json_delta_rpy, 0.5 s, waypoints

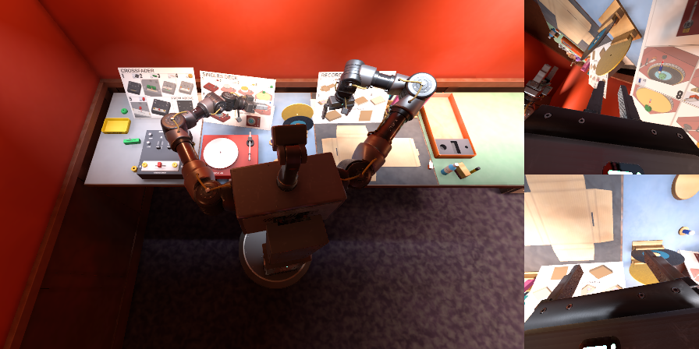R 455 -357 270, 0 0 -100, 0 100 0, 110. L 619 -30 214, 7 -89 -44, 90 25 -37, 25. Base. Camera -240 128 1273, 40 -7 -91, -18 -98 -1

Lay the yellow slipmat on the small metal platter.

{"right": {"position": {"x": -0.2, "y": 0.2, "z": 0.1}}, "left": {"position": {"x": 14.1, "y": -86.4, "z": -0.9}, "rotation": {"roll": 21.4, "pitch": -11.6, "yaw": -26.0}}, "base": {"forward": 0.1, "left": 0.0, "turn_left": 0.0}}
